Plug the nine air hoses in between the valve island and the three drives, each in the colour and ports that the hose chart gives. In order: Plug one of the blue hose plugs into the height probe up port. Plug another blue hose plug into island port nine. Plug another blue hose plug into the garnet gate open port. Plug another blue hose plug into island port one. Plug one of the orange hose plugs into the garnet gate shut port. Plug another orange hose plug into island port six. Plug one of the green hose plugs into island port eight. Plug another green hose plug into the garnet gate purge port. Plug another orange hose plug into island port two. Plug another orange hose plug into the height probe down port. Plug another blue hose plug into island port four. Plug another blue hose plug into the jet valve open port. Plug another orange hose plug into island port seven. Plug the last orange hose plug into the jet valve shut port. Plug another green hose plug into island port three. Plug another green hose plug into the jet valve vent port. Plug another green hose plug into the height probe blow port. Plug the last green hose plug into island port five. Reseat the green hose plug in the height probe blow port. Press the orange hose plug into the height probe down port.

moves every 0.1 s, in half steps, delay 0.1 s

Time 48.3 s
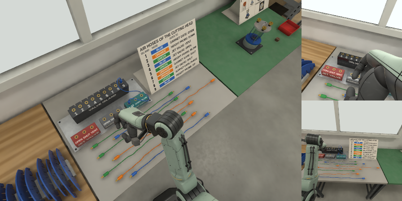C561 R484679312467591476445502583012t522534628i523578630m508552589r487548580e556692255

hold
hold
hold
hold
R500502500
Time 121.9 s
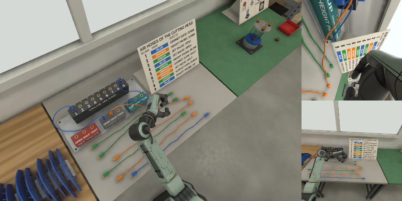C561 R541707360582549528473491596012t522534628i524578631m508552589r487549580e553708250

R578530563498516506500
R578530563499514504500
R580530561499514504500
R577528561499512504500
R573528559499510504500
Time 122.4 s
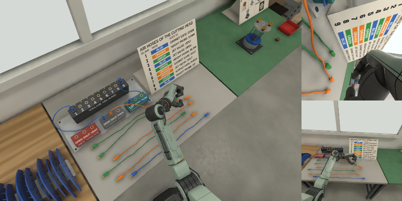C561 R564715377583553513489492599012t522534628i524578631m508552589r487549580e557704262

R565532554499510504500
R548540540501508503500
R529548525501504503500
R511550512
R502540504502500501500
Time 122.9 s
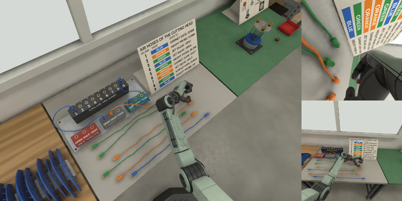C561 R577727387583556506498493600012t522534628i524578631m508552589r487549580e561699272

R498522499
hold
hold
R500512500
R502526501
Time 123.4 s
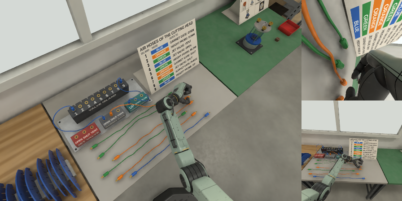C561 R577731387583556506498492600012t522534628i524578631m508552589r487549580e562699272

R502528501498500499500
R500522500
hold
hold
Rt502500501
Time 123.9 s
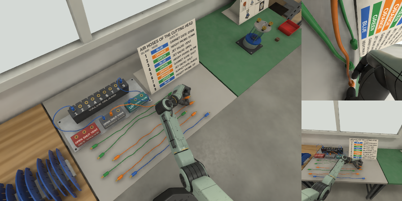C561 R577736387583556506498493600011t521535628i524578631m508552589r487549580e562699272

hold
Rt503500501
Rt502501501i500498500
Rt501504500i500495500
Ri500495500
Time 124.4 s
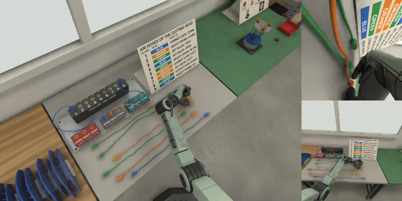C561 R577736387583556506498493600011t521535629i524577631m508552589r487549580e562699272

Rt501504500i500495500
R502504501i501495500
Ri501495500
R500504500t502502500i501495500
Rt501499499i500498499
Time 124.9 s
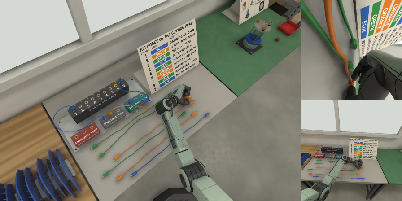C561 R577736388583556506498492600004t521539629i524571631m508552589r487549580e562699272

Rt501502499i500496498m500500499r500500499
R501506498t501506497i501493496m500500496r500500496
Rt502508497i502491496
R499506497m500500496r500500496
Rm500500496r500500497
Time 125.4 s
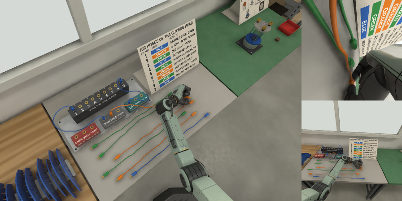C561 R577736388583556506498492600001t522541627i525569631m508552586r487549576e562699272

Rm500500496r500500497
Rm500500496r500501497
Rm500500496r500501497
hold
Rt501506498m500500497r500501497
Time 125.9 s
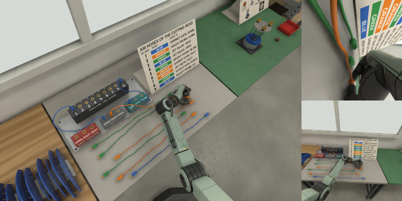C561 R577736388583556506498492600001t522541627i525569631m508553580r487550571e562699272

R499502497
R499496497i501491496m500501498r500501498
R499486497m500501498r500501498
R500476500t501504499i501493497m500501498
R500468500t500502500i501495498m500501500
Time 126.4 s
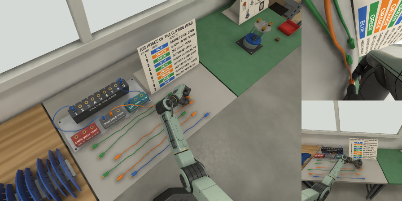C561 R577734387583556506498493600001t522541628i524569631m508553576r487551568e562699272

R502464501m500500501r500500501
R502476501t500503499m500500502r500500502
hold
hold
hold
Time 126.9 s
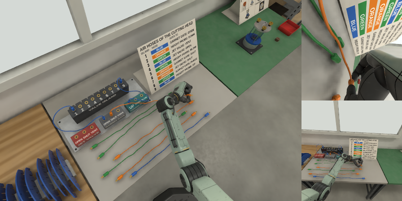C561 R578728387583556506498493600002t522540628i524568631m508554577r486551569e562699272

hold
hold
R493476500501500503500
R484454499499500504500m500500501
R461444498497498512500t501504498i501495497
R437442496493496517500m500500499r500500499
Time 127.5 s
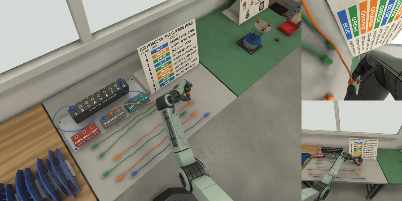C561 R575722387581558506498493600002t522540628i524568631m508554578r486551569e561698273

R421444495492494523500t501505498i501494497
R412450494490492529500t500506498i501493497m500500498
R412452494490492532500t500507497i501492496
R414452495489492534500t501508497r500500499
R417454495488492535500t501509497i502491495
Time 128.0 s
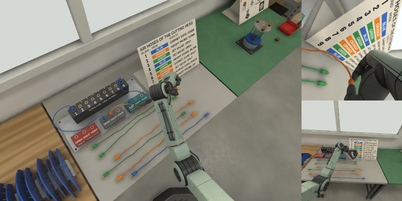C561 R551708386563577506491499600001t522540628i524568631m508554576r486551568e554692278

R420458497488492535500
R422462498489492534500
R422464498489490534500
R423470496488490535500
R425476497488492535500
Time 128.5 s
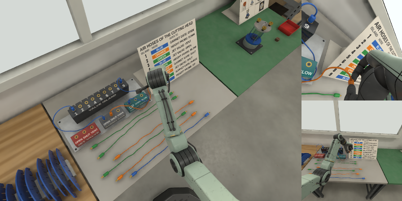C561 R527698384536593502481505598001t522541628i525568631m508554576r487551567e549683286

R425480497490492537500
R422482498490492537500
R420484497488490535500
R418488496488490535500
R416494496490492537500
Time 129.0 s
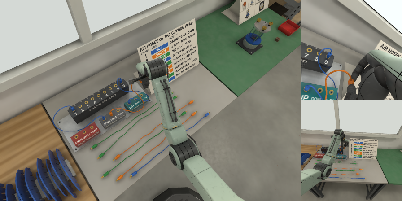C561 R504693383505600493470508595001t522541628i525568631m508554576r487551567e547675291

R413498497490492537500
R409500499490492537500
R405502498490492537500
R404504496490492537500
R404504496491492535500
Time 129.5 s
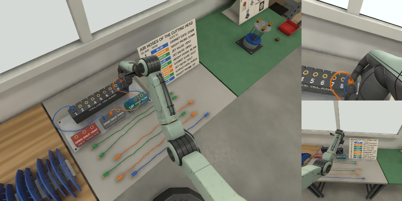C561 R477692381474595482460507591001t522541628i525568631m508554576r487551567e544670294

R407514495492494530500
R416526496494496527500
R442544497494496523500
R469556499495498518500
R490558501497500512500
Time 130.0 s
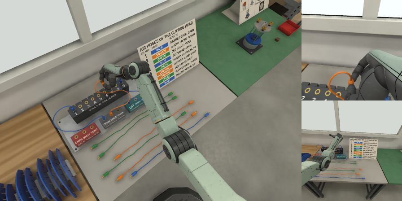C561 R455698379454584472452503588001t522541628i525568631m508554576r487551567e540664295

R500550500
R502530501
Rt501507497i501492495r500501500
Rt501504499i501494497m500500499
Rt501503499i501495497
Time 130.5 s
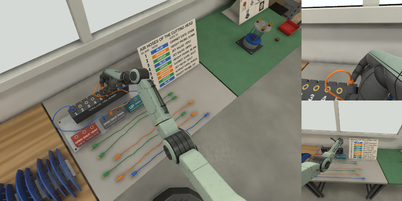C561 R454706379450582471452502588001t522541628i524568631m508554576r486552567e541665295

Rm500500501
Rm500500501r500499501
R500506500502500501500t500506498i501494497
R501514498504500505500
R501518498r500500499
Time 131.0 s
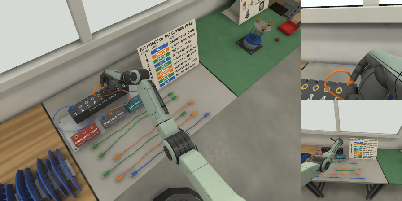C561 R454707379450582472452501588002t523540629i525568631m508554576r487551568e541665295

R501518498i501493496m500500499
R498512499
R499510497
R499510497
R498512499t501508497i502491496
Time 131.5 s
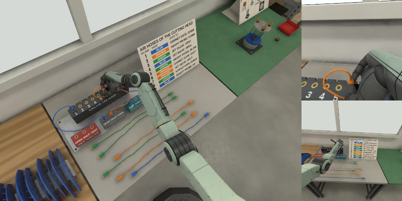C561 R454711379448581473453499588001t522540629i524568631m508554576r487551567e541667294

R498512499t501509496i502490495
Rt501510495i502489494
Rt501512495i502488493
R499506497t501513494i502486492
Rt501514494i503486492
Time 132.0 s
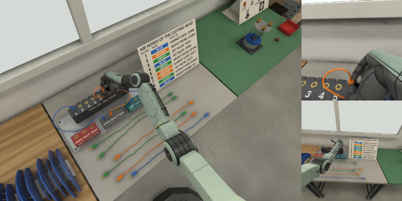C561 R454712379448581473453499588001t522541628i524568631m508554576r487551567e541667294

hold
Rt501512495i502488493m500500501r500500501
R498502499t500506497i500495496m500499506r500498505
R497498498t500499500i499504499m500498509r500496508
R499494497t500497500i499506499m500500508r500497509
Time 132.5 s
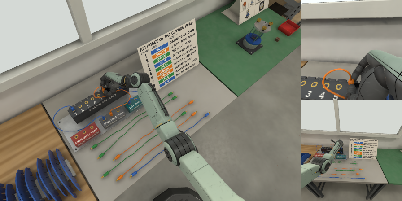C561 R454712379449581473453499588001t522541628i524569631m508553579r487550570e541667294

R498486499t500496501i499507500m500500505r500499507
R498480499m500500503r500501505
R497478498i500501500m500500503
R497480498m500500503
R498484499m500500503
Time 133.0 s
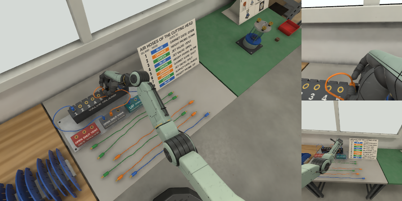C561 R453707378449581473453499588008t522537629i524576631m508552588r487549580e541668293

hold
R500498500
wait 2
Rt500503500i500496500
Rt500504500i500495500
Ri500495500
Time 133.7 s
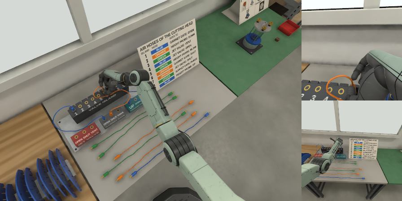C561 R453706378449581473453500588005t522538629i524574631m508552589r487549580e541668293

Rt500503500i500495500
Ri500496500
Rt500503500
Rt500504500i500499500
Rt501502498i501496498m500500499r500500499
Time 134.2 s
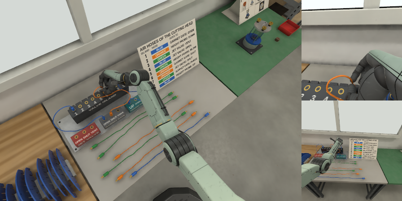C561 R453706378449581473453500588000t522542629i524568631m508552589r487549580e541668293

R500502500t501506496i501492496m500500497r500500497
Rt500502500i500500499m500501500r500500501
R500502500i500502501m500500501r500500501
Rt500503501
R500504500i500501501
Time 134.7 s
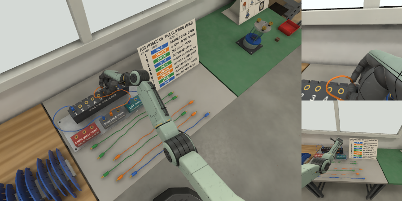C561 R453706378449581473453499588000t522544630i525568631m508552589r487549580e541668293

Rt500503499
R499508502
R499512502
R500518500t500503498
R498526499t500504498
R498532499i499501501
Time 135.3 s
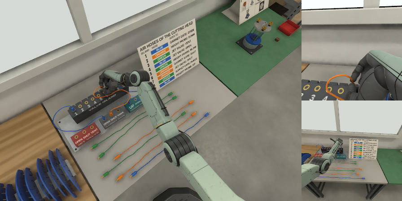C561 R453707378448581473453498588000t522544630i525567629m508552589r487549580e541667293

R497536498t500503498
R498538496t501505498i500499501m500500499r500500499
R498536496t501508496i500497500m500500496r500500496
R499528497t502512494i501493499
R499508497t502514493i501492498m500500496r500500496
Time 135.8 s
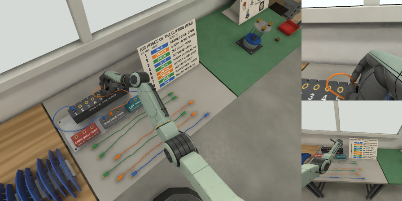C561 R453709378448581474453498588000t522543630i525566627m508552587r487549577e541667293

R501500498i501493498m500500496r500500497
R500500500t501513493i501494498m500500496r500500497
R500500500t501511494i500496499m500500496r500501497
R500500500500500500500t501509495i500497500m500500496r500501497
Rt501506497i500499501m500500496r500501497
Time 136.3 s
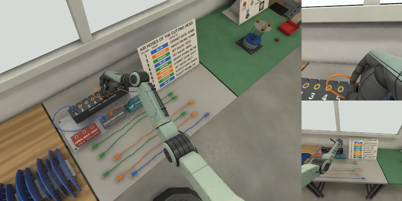C561 R453708378449581473453499588000t522544630i525565628m508552581r487549572e541668293

Ri500500501m500501497r500501497
R500500500t500503498i499502501m500500499r500500499
R500498500t500494501i498512503m500500505r500499504
R503488502t499481501i497520503m500500507r500498508
R510470507t499480502m500500507r500499509
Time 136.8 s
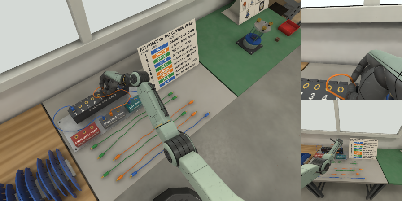C561 R453708378449581473453499588001t522542630i524571631m508552580r487549572e541668293

R516446508t500485502i498516501m499500507
R518422505t500492500i499508500m499500506r500500503
R519426489501498498500
R523454465
R527476449499498497500
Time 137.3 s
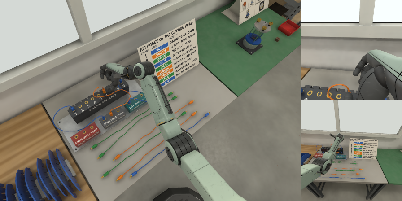C561 R458692378449582474452499588031t522522631i521591632m507553590r487548579e543668294

R531484439499496497500
R536488433499496497500
R541494424501496496500
R545500415501496496500
R547504409499494494500
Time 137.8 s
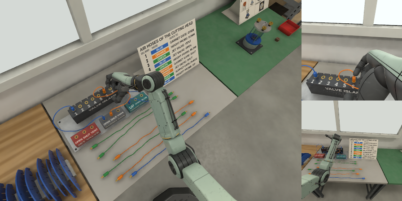C561 R469688359452584475452498587031t522522631i521591632m507553590r487548579e548684284

R546508403499494494500
R542510403499494494500
R537514402499494494500
R533518401499494494500
R518528401500494493500
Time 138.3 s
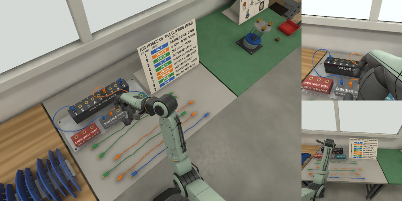C561 R481690333456586475449499586031t522521631i521591632m507553590r487548579e555699268

R506538402500494493500
R492546405499494494500
R481550410501494496500
R472552413502494494500
R467554417502496494500
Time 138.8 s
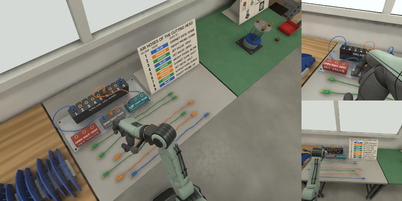C561 R480702307462589475446500584031t522521631i521591632m507553590r487548579e559710249

R463558422501496496500
R462562424499496497500
R464562428499498497500
R469562435502498497500
R477562448
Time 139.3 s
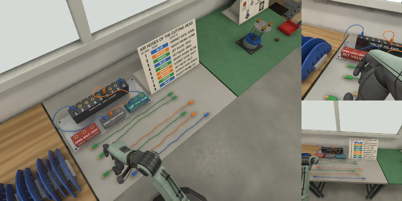C561 R470718286466591475443501582031t522521631i521591632m507553590r487548579e563716232

R486558464
R495552482500500500500
R499544494
R500526500
hold
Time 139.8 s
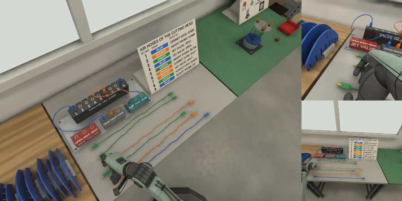C561 R468733279468591476443502582031t522521631i521591632m507553590r487548579e570718224

hold
hold
R497504501500498500500t501503498i501497498
R494510498t501507498i501493498
R490516493t500510498i501491499
R490520491t500509499i501489500
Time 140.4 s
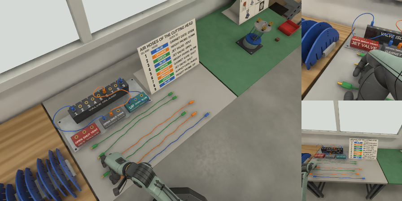C561 R467734279468591475442501582024t522526629i522586631m507553590r487548579e570718223

R492520494i501495500
R495518497t500506500i501495500
Rt500499499i500496498m500500499r500500499
R500506500498500499500t500504498i501491497m501500496r500500497
R500506500t501511495i503485493r500500496
